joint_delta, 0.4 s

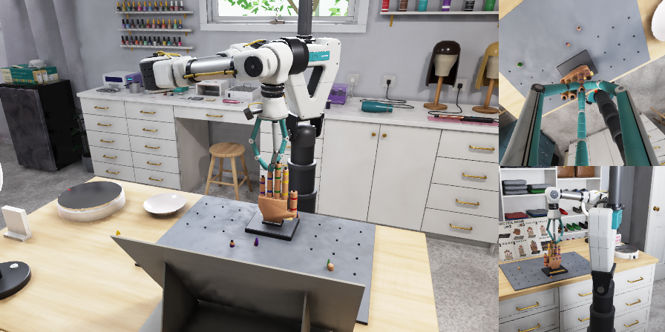R joints 76 81 -67 116 -87 100 49, 370 -356 207, -4 1 -100, -97 25 4, 9, tips 0 -11 198, 9 5 199, -10 5 198. Torso joints 444. Base. Camera 1187 -799 611, -83 39 -40, 42 91 -1

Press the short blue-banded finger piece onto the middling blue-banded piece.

R499499500500501501500504t500499500i502501500m499501500 B500500500
